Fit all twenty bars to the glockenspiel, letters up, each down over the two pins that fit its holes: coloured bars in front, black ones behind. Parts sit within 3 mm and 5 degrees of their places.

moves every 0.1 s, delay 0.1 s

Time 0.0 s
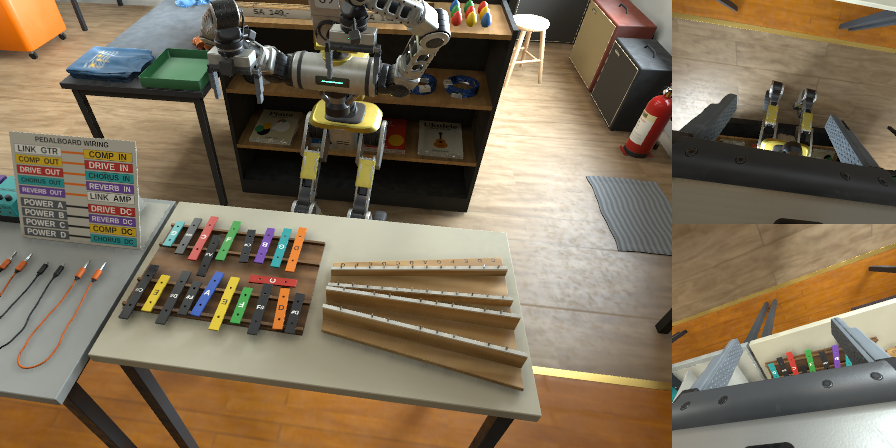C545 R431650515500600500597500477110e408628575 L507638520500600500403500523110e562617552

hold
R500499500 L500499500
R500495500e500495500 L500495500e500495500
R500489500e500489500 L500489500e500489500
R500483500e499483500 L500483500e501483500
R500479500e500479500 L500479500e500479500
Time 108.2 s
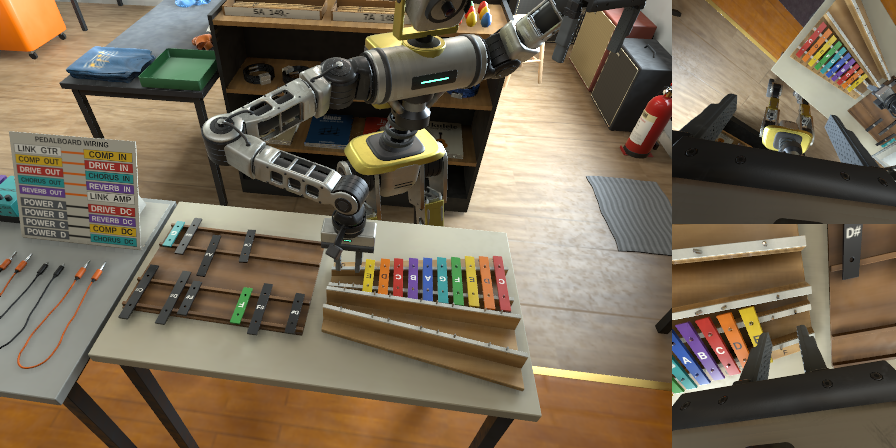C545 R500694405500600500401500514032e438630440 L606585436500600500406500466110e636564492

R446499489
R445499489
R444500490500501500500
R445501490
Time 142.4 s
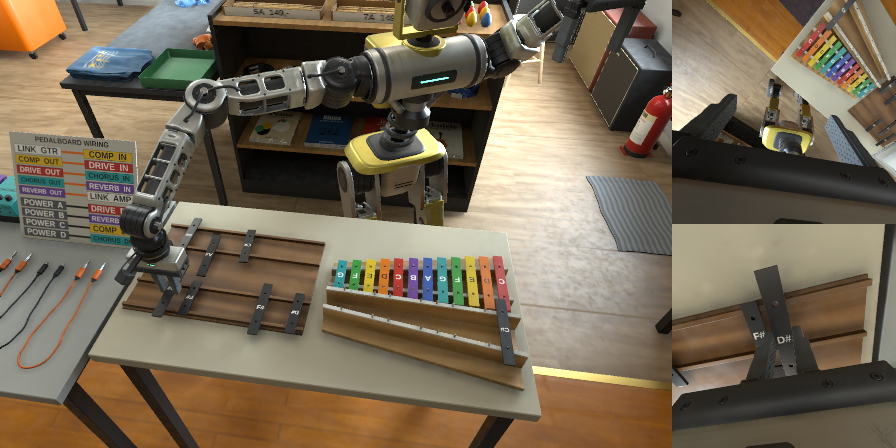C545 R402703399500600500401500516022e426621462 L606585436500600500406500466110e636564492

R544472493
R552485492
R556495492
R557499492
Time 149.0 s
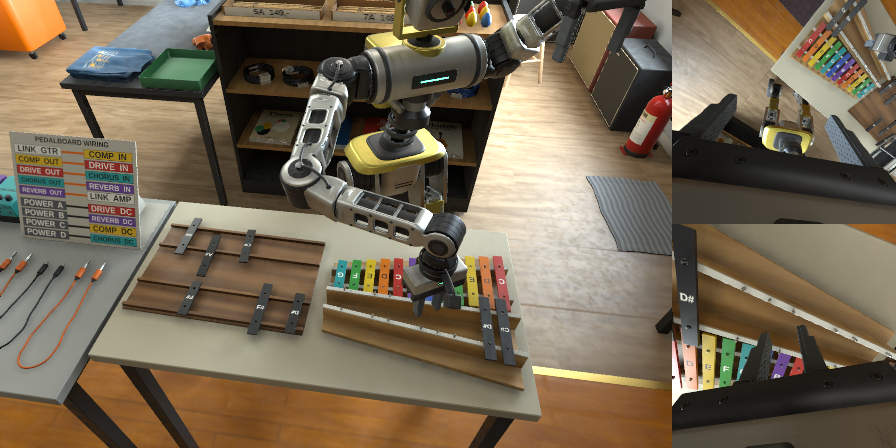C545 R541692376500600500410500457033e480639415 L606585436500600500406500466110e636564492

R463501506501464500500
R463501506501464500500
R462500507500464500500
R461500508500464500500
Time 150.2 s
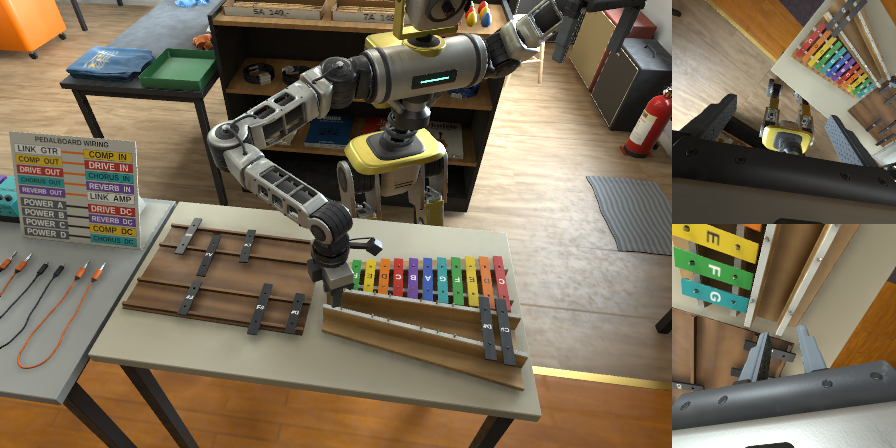C545 R492692384500600500545500410033e442632436 L606585436500600500406500466110e636564492

R462500507500464500500
R462501506500464501500
R458502507500465501500
R453504508500466500500
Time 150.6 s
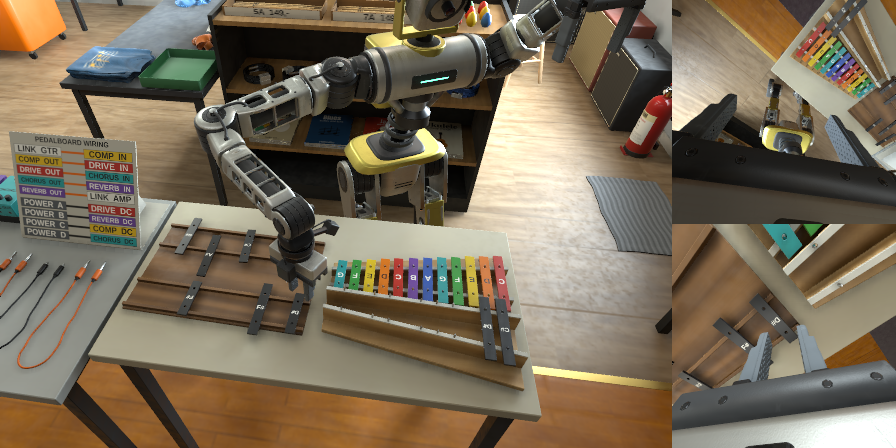C545 R476692387500600500584500445033e434628446 L606585436500600500406500466110e636564492

R453512508500473500500
R458522507500481500500
R470529505500490501500
R484530504
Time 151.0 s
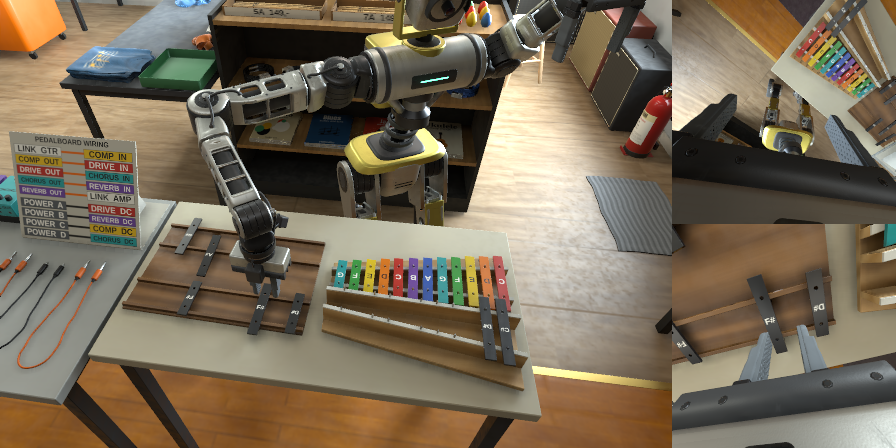C545 R457698390501600500598499482033e429625455 L606585436500600500406500466110e636564492

R494525502500499500500
R499517501
R500509500
hold
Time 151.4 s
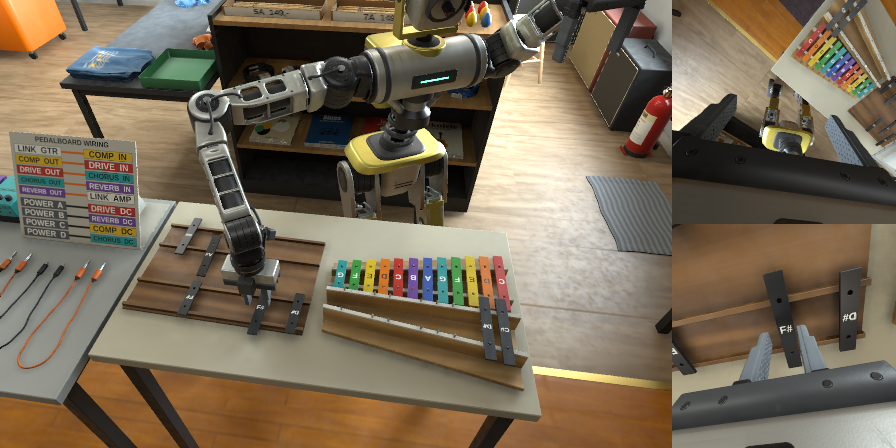C545 R453708391500600500599500485033e429626454 L606585436500600500406500466110e636564492

hold
hold
R502501500
R504504499
R503509499
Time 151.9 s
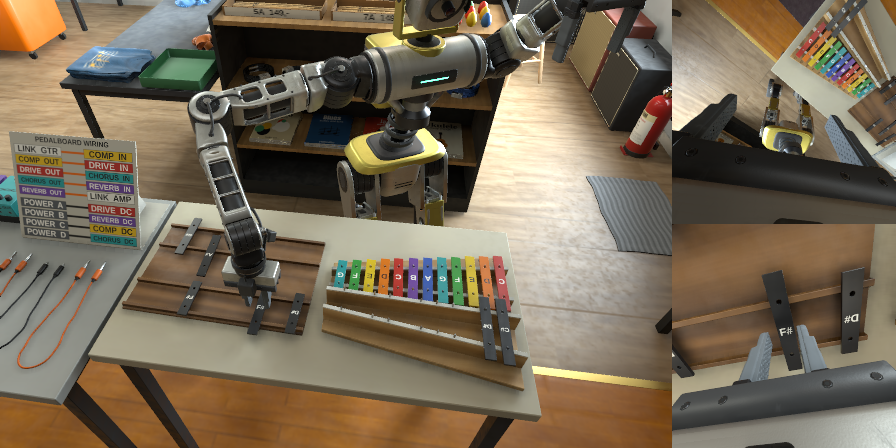C545 R453709391500600500599500485033e429626454 L606585436500600500406500466110e636564492

R500512500
R499509501
R500504500500500500468
hold
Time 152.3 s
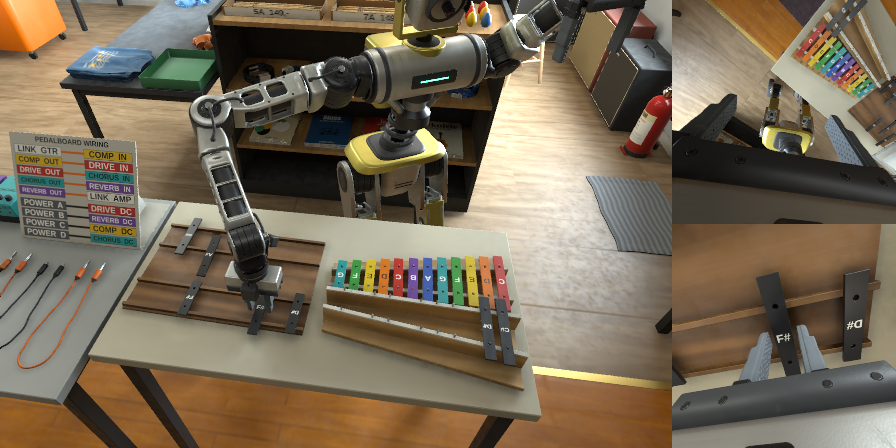C545 R453713391500600500599500485033e430628453 L606585436500600500406500466110e636564492

R500501500
hold
R500500500
R500493500
R501483500
R504469500500501500500
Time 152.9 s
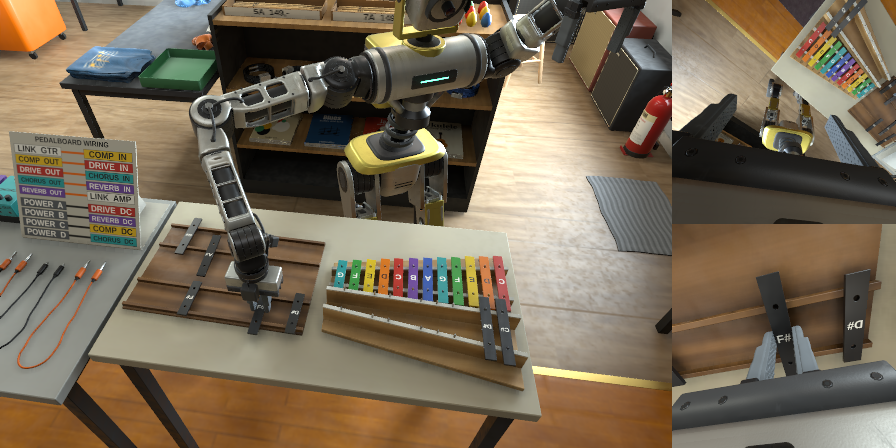C545 R453712391500600500599500485021e430627453 L606585436500600500406500466110e636564492

R509460500500504500500
R520460498500513500500
R530465495500522500500
R535476493501529500500
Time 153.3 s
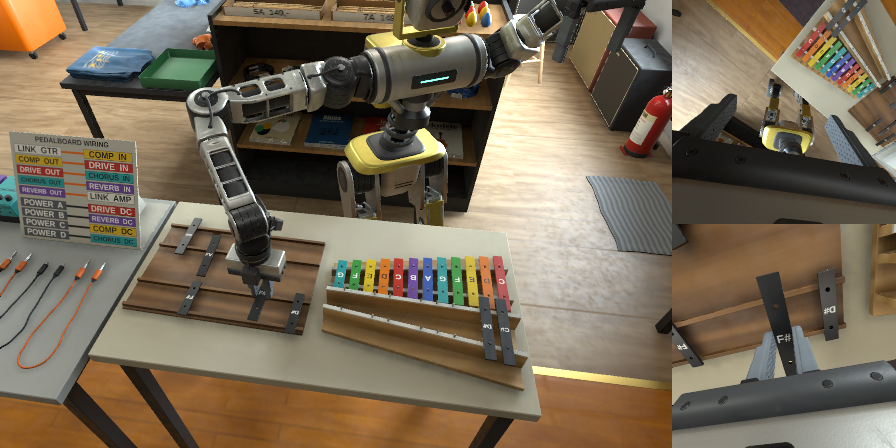C545 R458697391500600499597500476021e429625455 L606585436500600500406500466110e636564492

R535487492501532500500
R534495493500534500500
R533499493499535500500e511503480
R532500494500535500500e512502481
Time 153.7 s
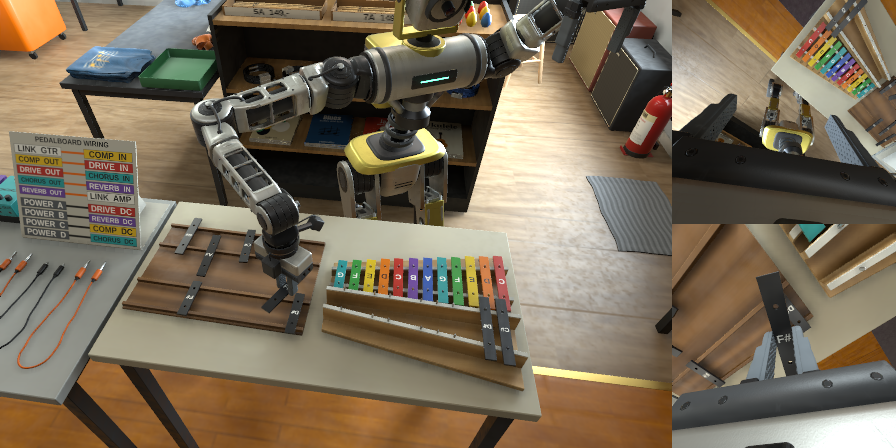C545 R472691388500600500577500436021e433628448 L606585436500600500406500466110e636564492

R532500495500535499500e512506483
R532500496500535499500e514508482
R532499495500534500500
R533499494500534500500
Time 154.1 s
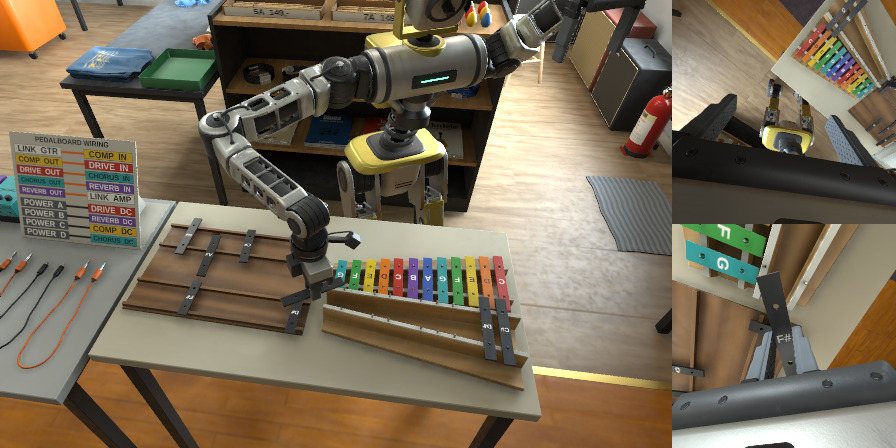C545 R486691386500600500536500407021e438630440 L606585436500600500406500466110e636564492

R533500495500535500500
R533500495499535500500
R533499495499535500500
R533500494500535499500
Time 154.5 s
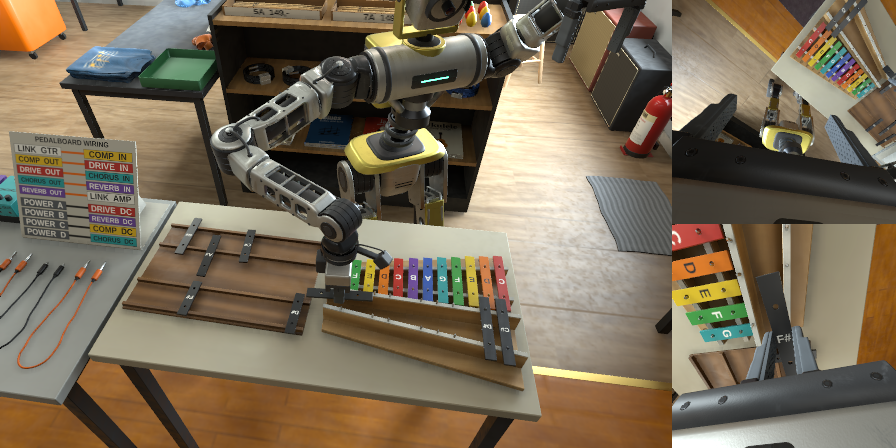C545 R500691384500600500486500401021e446633432 L606585436500600500406500466110e636564492

R533500494500535499500
R532500495500534500500
R533500496500534500500
R533500496500535500500e525503485
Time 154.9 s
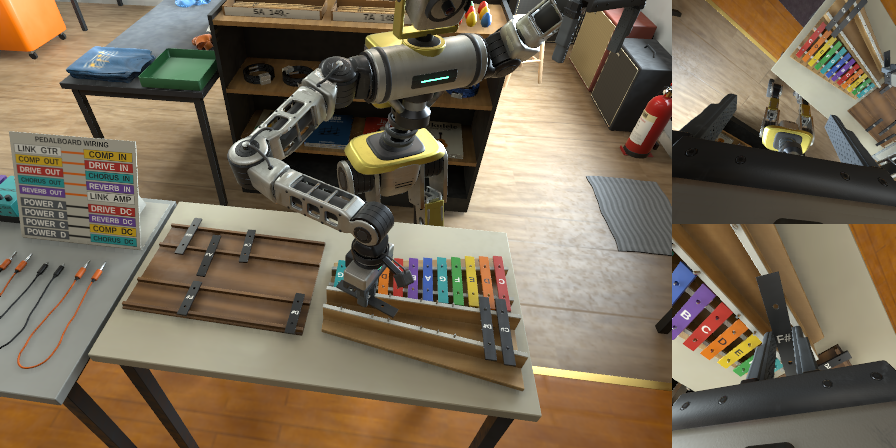C545 R514691382500600500440500420021e456636425 L606585436500600500406500466110e636564492

R532500495500535500500e525501486
R533499494500535500500
R534498494500535500500
R538498493499534500500
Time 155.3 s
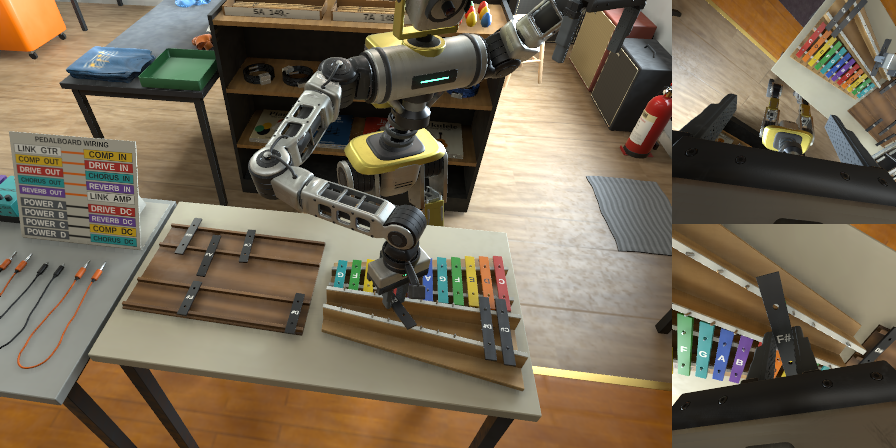C545 R528691380500600500408500460021e467637419 L606585436500600500406500466110e636564492

R542499492499533500500
R545502492500526500500
R545505493500518500500
R539510494499509500500
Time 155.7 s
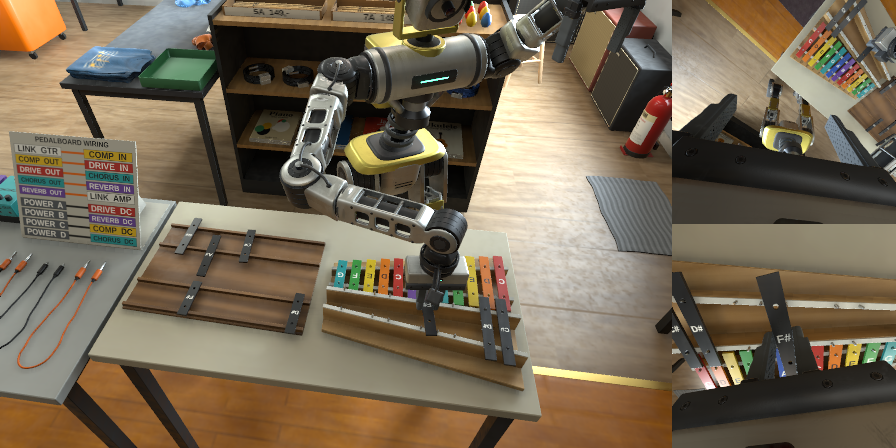C545 R545691377500600500400500505021e484639414 L606585436500600500406500466110e636564492

R529513496
R516514498
R506512499500500499500
R501507500
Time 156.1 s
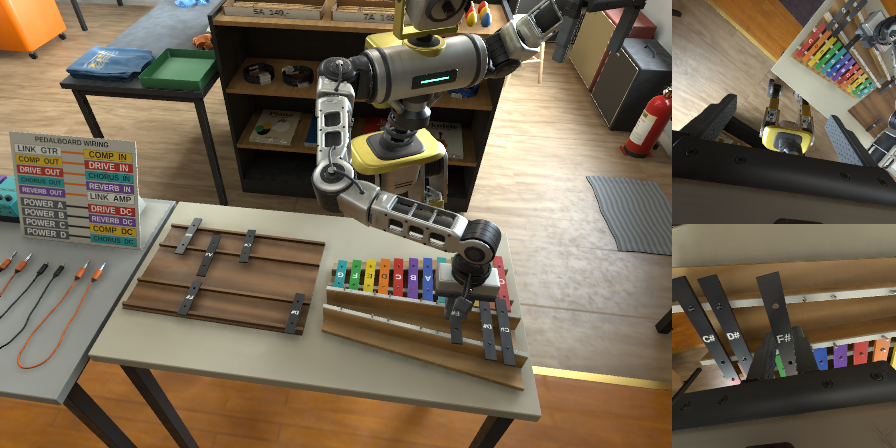C545 R558696375499600499401500513021e497641413 L606585436500600500406500466110e636564492

hold
hold
hold
R499500500
R499501500500501500500
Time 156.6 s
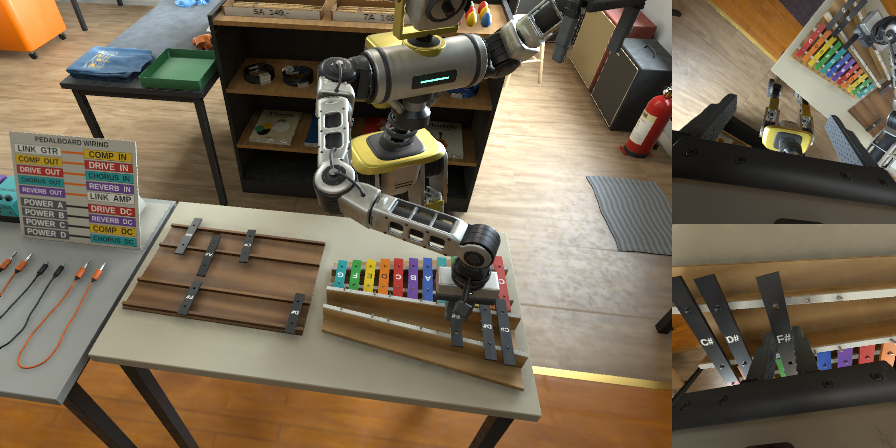C545 R559698375500600500401500513021e497642413 L606585436500600500406500466110e636564492

R499502500
R500504500
R500505500
R500505500
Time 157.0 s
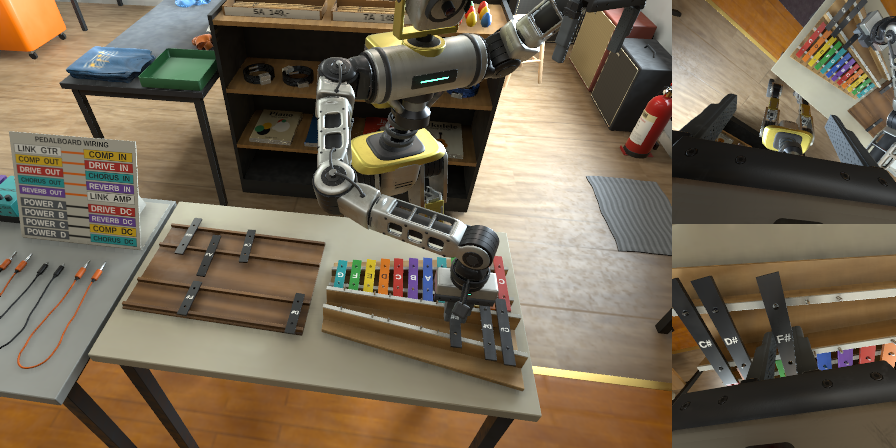C545 R558699375500600500401500514021e497642414 L606585436500600500406500466110e636564492

R500505500
R500505500
R500504500
hold
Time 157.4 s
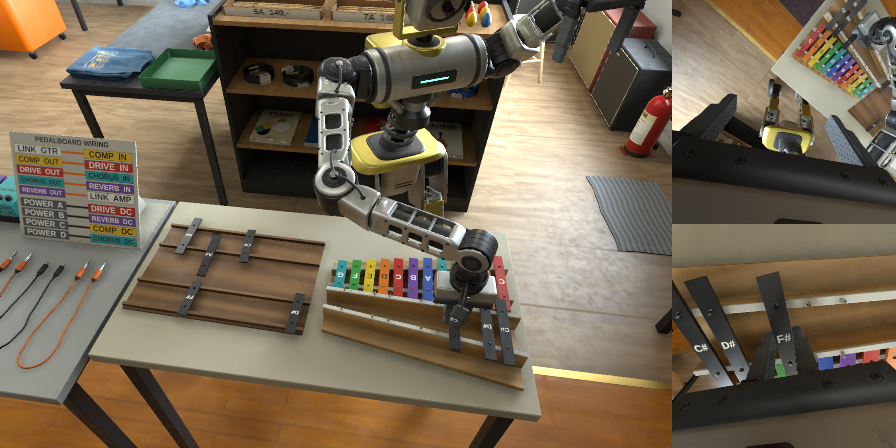C545 R558701375500600500401500514021e497643414 L606585436500600500406500466110e636564492

hold
R500501500500500500515
R500501500500500500507
hold
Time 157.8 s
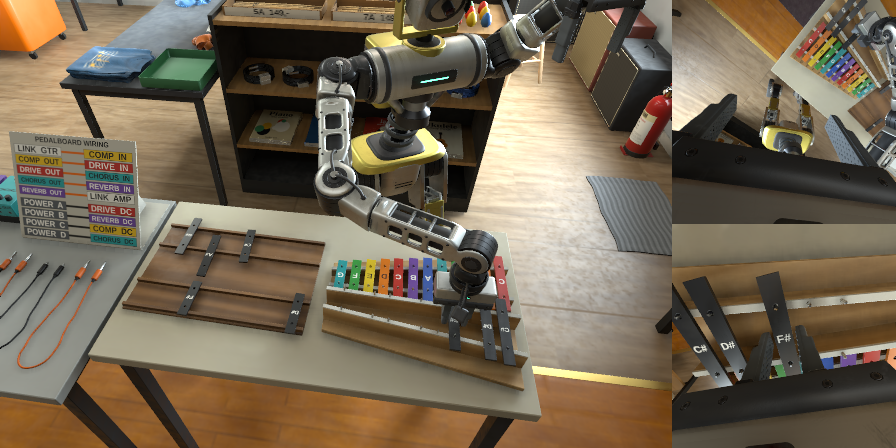C545 R558701375500600500401500514032e497643414 L606585436500600500406500466110e636564492

hold
hold
R499493500
R498485501
R491481504
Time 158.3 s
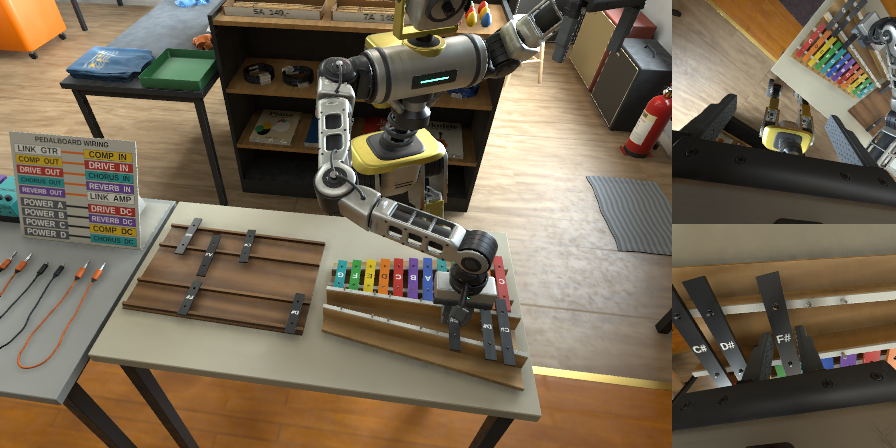C545 R558701375500600500401500514028e497643414 L606585436500600500406500466110e636564492

R481482509
R467487516
R455492521500500500504
R448496523
